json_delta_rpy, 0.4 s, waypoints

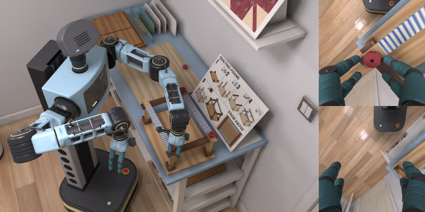R 360 -252 1137, 0 0 -100, 0 100 0, 112, tips 19 -66 131, 19 66 131, -19 66 131, -19 -66 131. L 521 -69 1008, 0 0 -100, -8 100 0, 42, tips 18 29 131, 19 -30 132, -19 -29 131, -19 29 131. Base. Camera 732 -858 2259, -23 61 -76, 93 36 1

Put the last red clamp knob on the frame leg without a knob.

{"right": {"position": {"x": -0.1, "y": 0.0, "z": -0.1}, "rotation": {"roll": -0.1, "pitch": 0.0, "yaw": 0.0}}, "left": {"position": {"x": -11.2, "y": 15.6, "z": -0.8}, "rotation": {"roll": 0.2, "pitch": 0.5, "yaw": 62.6}, "thumb": {"thumb_x": 0.0, "thumb_y": -0.2, "thumb_z": 0.0}, "index": {"index_x": 0.0, "index_y": 0.1, "index_z": 0.1}, "middle": {"middle_x": 0.0, "middle_y": -0.2, "middle_z": 0.0}, "ring": {"ring_x": 0.0, "ring_y": -0.1, "ring_z": 0.4}}, "base": {"forward": 0.1, "left": -0.1, "turn_left": 0.0}}
